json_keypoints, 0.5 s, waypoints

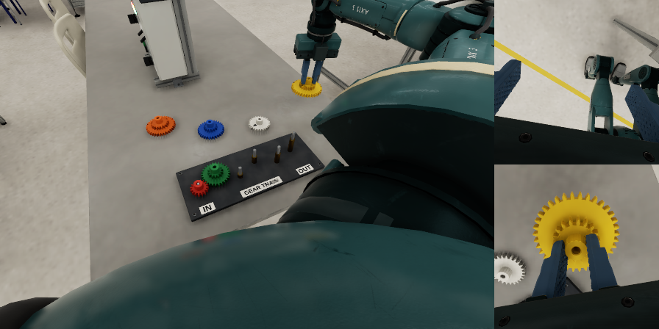R 360 -638 113, 0 0 -100, -70 -72 0, 21. L 376 347 339, 0 0 -100, 0 -100 0, 110. Base. Head -48 52. Camera 80 -56 475, 42 -46 -78, -74 -68 0
{"right": {"points": [360.0, -638.2, 233.1, 374.2, -623.6, 113.1, 345.3, -653.2, 113.2]}, "left": {"points": [376.2, 347.3, 458.5, 376.3, 282.3, 338.5, 376.1, 412.3, 338.6]}, "base": [0.0, 0.0, 0.000], "head": [-0.829, 0.900]}

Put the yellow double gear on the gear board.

{"right": {"points": [355.8, -574.4, 265.4, 366.7, -560.1, 145.3, 343.4, -588.3, 145.4]}, "left": {"points": [376.1, 347.4, 458.5, 376.3, 282.4, 338.5, 376.1, 412.4, 338.5]}, "base": [-0.1, -0.2, 0.000]}
